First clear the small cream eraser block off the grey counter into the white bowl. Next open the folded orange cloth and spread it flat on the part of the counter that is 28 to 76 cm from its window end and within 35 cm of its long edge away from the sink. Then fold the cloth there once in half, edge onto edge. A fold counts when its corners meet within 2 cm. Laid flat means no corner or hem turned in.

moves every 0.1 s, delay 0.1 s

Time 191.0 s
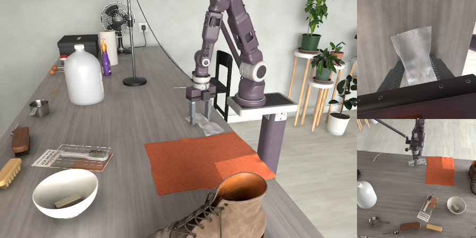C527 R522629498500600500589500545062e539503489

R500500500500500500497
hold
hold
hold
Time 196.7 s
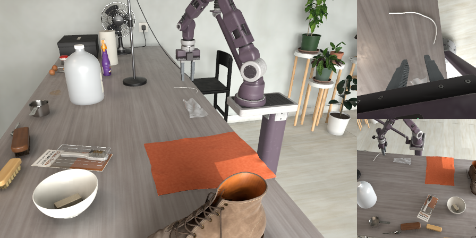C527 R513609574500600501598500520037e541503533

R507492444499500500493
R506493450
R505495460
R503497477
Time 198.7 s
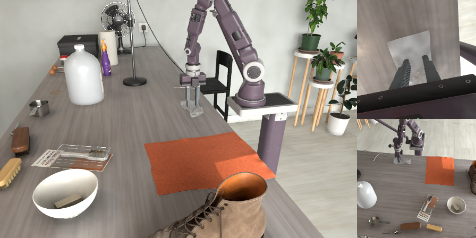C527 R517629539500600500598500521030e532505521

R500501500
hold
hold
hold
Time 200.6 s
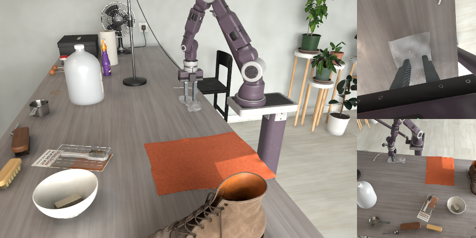C527 R515629557500600499598500521028e532507532

R496501539
R497501539
R497501538
R496501538501499500500
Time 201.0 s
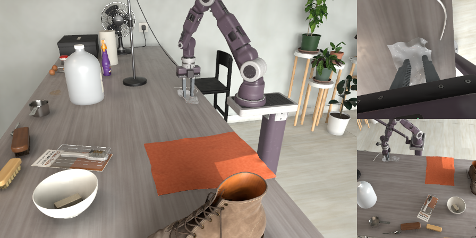C527 R514629572500600499598500522028e532511541

R496501537
R496501537
R497501531
R498501524
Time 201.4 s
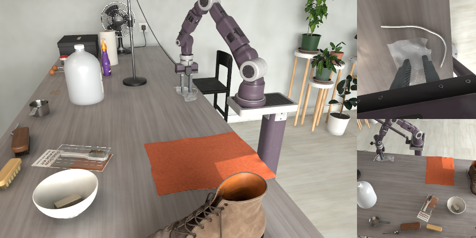C527 R512629587500600500597500522028e533516550

R499501515
hold
hold
R499501500
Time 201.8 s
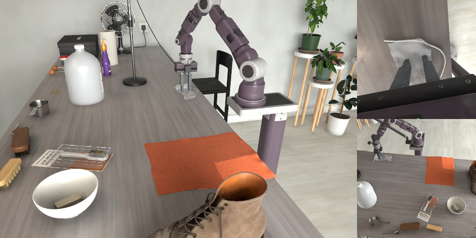C527 R511629592500600500597500522028e533518554

hold
R500501500
hold
hold
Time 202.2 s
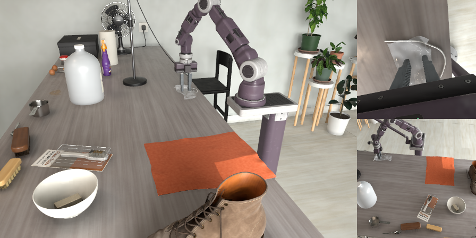C527 R511629592500600500597500522028e533518553

hold
R500490500
R500478499e501490488
R499463495e502484477
R497456488500499500500e506479472
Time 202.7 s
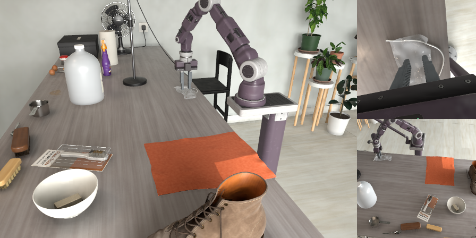C527 R512625592500600500597500522028e534516552

R495456475500494500500
R494463462500490501503
R492476451500487501500
R491487445500485501505
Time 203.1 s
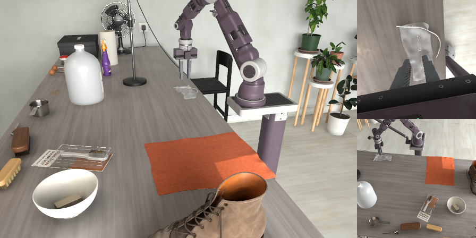C527 R510608583499600501596501529028e538507539

R490494442500485500500
R491496441500486500500
R490496441500486501500
R490496441500485501500
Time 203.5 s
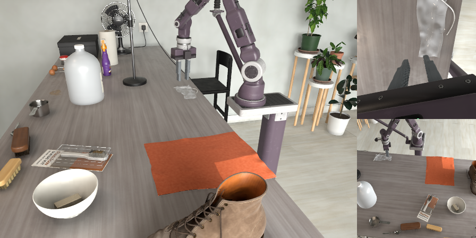C527 R506605561498600502588501547033e543500525

R491496441499485501500
R490497441499485501504
R490497441500486501500
R490496441500486501505
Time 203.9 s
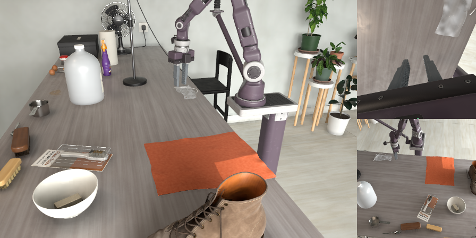C527 R502603538496600502577502564033e549497515

R491496440499486501500
R491496441499485501507
R490497440500485501500
R490497441500486502500
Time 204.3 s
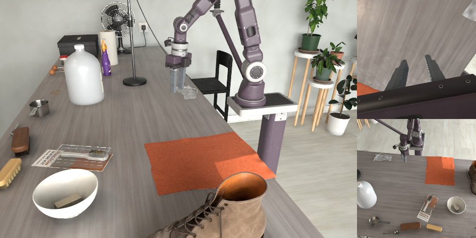C527 R498601515494600502563502578040e551496508

R490496441499486502500
R491496441499485501500
R490496440500485501500
R490497440500485501504
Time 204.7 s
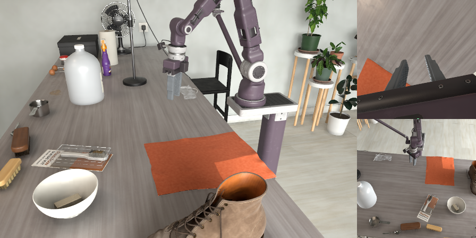C527 R495600492492600502546502589040e550497502

R490496440499486502500
R491496441499486502505
R491496440500485501500
R490497440500485501507e481513479
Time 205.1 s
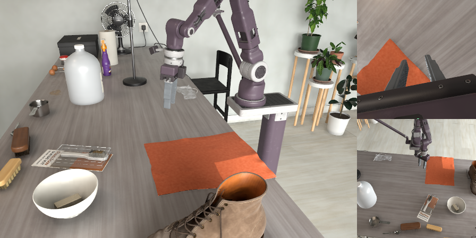C527 R491598468490599501528502596040e545500494

R490497440500485502500
R490497441499486502500
R490496441499486501500
R490496441500486501500
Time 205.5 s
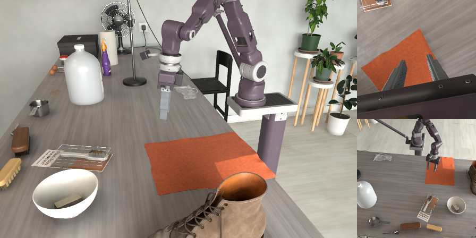C527 R487596445488599500508501600047e537506484

R490496441500485502500
R491497443500486502503
R492498451499488502500
R494499460499490501500
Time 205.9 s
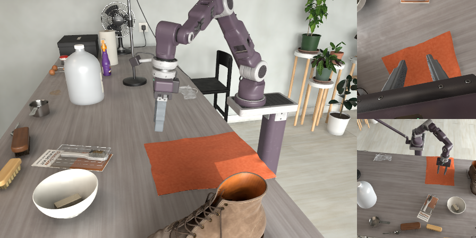C527 R483595422487599499489499599047e531517470

R496499477
R498500490
hold
hold
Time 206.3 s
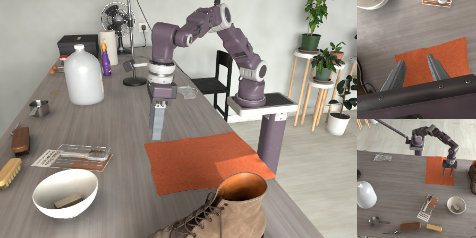C527 R482594411487599498480500598050e529524463

hold
hold
hold
R501508495500499500500
R502518490
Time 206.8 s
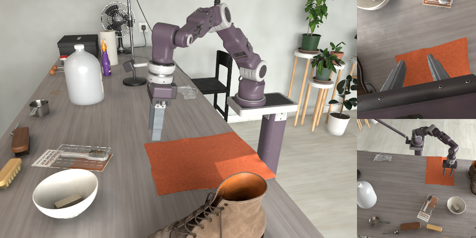C527 R482594411487599497480500598050e529524463

R503531484500499500500
R504538481500499500500
R505543478500498499500
R504544479500498499500
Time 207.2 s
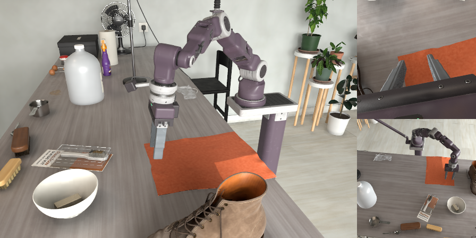C527 R483607405487599497478500598050e528530458

R503541483
R501535490
R500527495
R500521498
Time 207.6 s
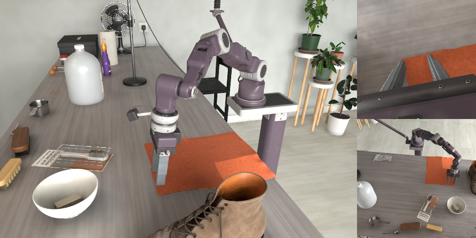C527 R484623399488599498477500597050e526540451

R500515499
R500510500
R500505500
hold
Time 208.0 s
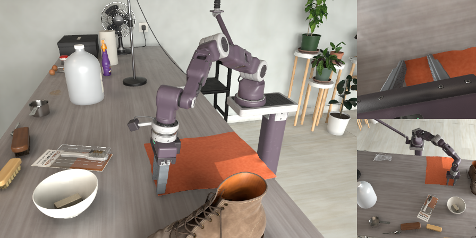C527 R484628399488599497477500597050e526543450

hold
hold
R500502500
R500503500
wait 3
R500503501500500500490
R501503501500500500490
R501503501500500500490
R502503501
R502503500500500500490
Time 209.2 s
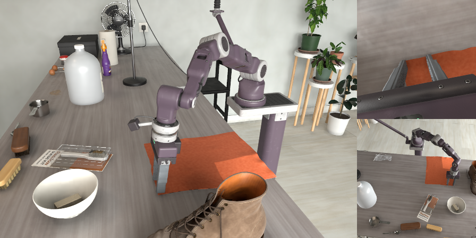C527 R484628399488599497477500597040e526542450

R503503500500499500490
R502503500500499500490
R502503501500500499490
R501503500500500499490
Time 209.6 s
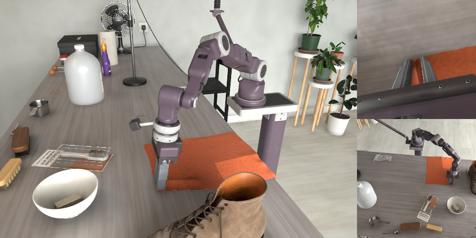C527 R485628399487599497476500597021e526542450

R500503500500500500490
R499503500500500500494
R499503500500500500494
R499503500
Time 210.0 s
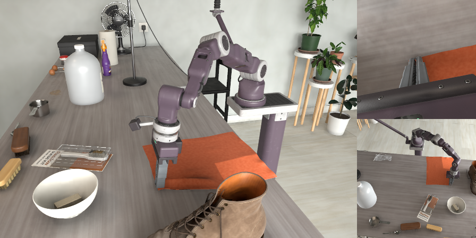C527 R485628399488599497476500597003e526542450

R498503500
hold
R498501500
R498493501499500500500
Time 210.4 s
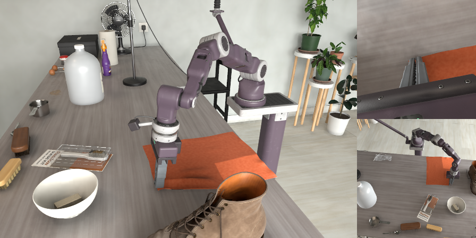C527 R484628399488599497476500597003e526542450

R498483504497500500500
R498471508494500499500
R498464513492500497500
R496464518490500494500
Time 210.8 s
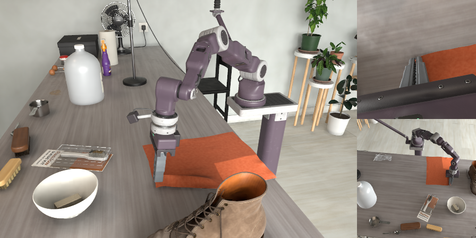C527 R484622400488599493476504597003e526537454

R496468523489499492500
R495477527489499491500
R496485530489498490500
R495495532489498490500
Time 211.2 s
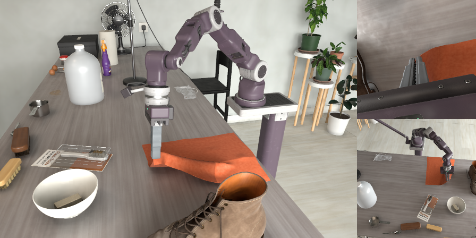C527 R482610409497597478477521595003e522525470

R495504534489498491500
R493513534490499493500
R493520533491499496500
R493527530493500497500
